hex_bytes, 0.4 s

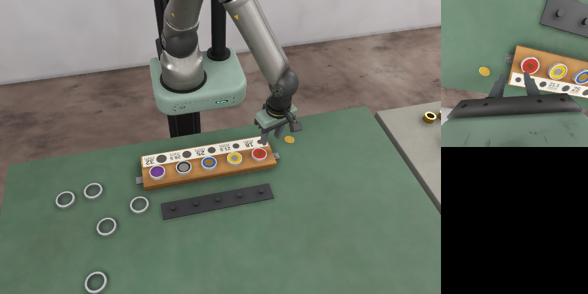R 155 844 737, -4 100 5, -86 -1 -51, 40. Base. Camera 919, 0 77 64, 100 0 0

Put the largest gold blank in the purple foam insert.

79146989E7CC68E5F090D800800800
